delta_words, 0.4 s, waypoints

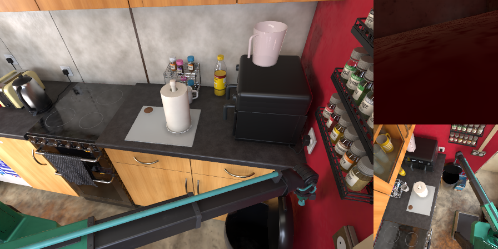R 386 846 393, 21 98 -4, -21 0 -98, 40. Camera 1752, -6 69 72, 100 9 0

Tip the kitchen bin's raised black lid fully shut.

R right 1 down 8 tipaway 0
